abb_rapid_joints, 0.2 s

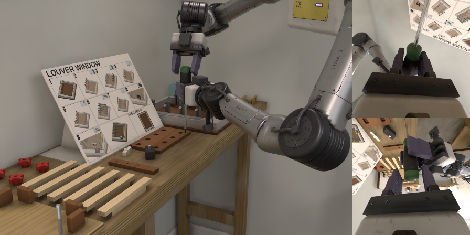R joints 49 53 -66 135 60 -71 12, 384 -140 260, 21 42 -88, -89 46 1, 48. L joints 24 18 -71 105 -26 -9 55, 382 -144 202, 42 -91 0, 91 42 0, 33. Torso joints 592. Base. Camera 527 1003 453, -10 -95 -28, -99 10 0
T_ROB_R: MoveAbsJ [48.8,53.2,-66.2,134.7,60.2,-71.2,12.4], vmax, fine, tool0;
T_ROB_R: g_MoveTo 47.6;
T_ROB_L: MoveAbsJ [24.0,17.7,-71.3,104.7,-26.3,-8.7,54.5], vmax, fine, tool0;
T_ROB_L: g_MoveTo 33.1;
Set_torso [591.5];
Set_base [0.0,0.0,0.0];

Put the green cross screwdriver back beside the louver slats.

T_ROB_R: MoveAbsJ [44.6,56.7,-64.3,135.1,59.2,-60.2,8.1], vmax, fine, tool0;
T_ROB_L: MoveAbsJ [24.0,17.7,-71.2,104.6,-26.4,-8.7,54.5], vmax, fine, tool0;
T_ROB_L: g_MoveTo 24.6;
Set_base [0.1,0.1,0.0];
